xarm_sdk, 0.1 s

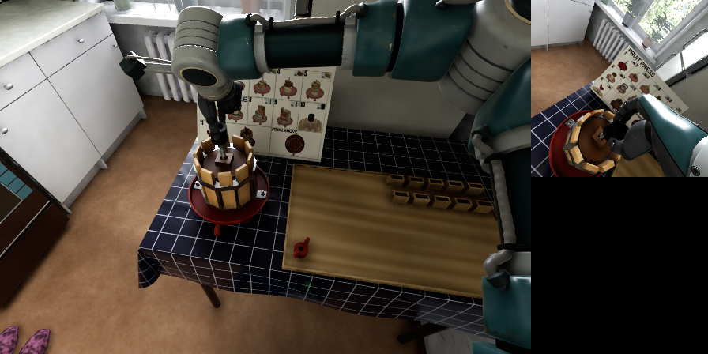R 549 118 262, -4 1 -100, 100 9 -3, 28, tips 15 24 124, 24 67 125, 7 68 126, -11 43 56, -22 42 51. Base. Camera 131 1 597, 65 2 -76, 4 -100 0
arm.set_servo_cartesian([549.5, 117.6, 262.3, -178.0, -0.6, 95.2])
arm.set_gripper_position(252)
arm.move_thumb(15.2, 24.2, 124.1)
arm.move_index(24.4, 67.1, 125.0)
arm.move_middle(6.6, 68.3, 125.6)
arm.move_ring(-10.6, 43.4, 55.6)
arm.move_little(-22.1, 41.6, 50.8)
base.move(0.0, 0.0, 0.0)

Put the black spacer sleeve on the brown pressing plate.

arm.set_servo_cartesian([549.4, 117.5, 258.6, -178.0, -0.6, 95.3])
arm.set_gripper_position(116)
arm.move_thumb(17.0, 40.8, 119.6)
arm.move_index(23.0, 59.2, 123.1)
arm.move_middle(6.3, 59.2, 122.4)
arm.move_ring(-10.8, 43.7, 55.4)
arm.move_little(-21.6, 41.5, 50.8)
base.move(0.1, 0.0, 0.0)
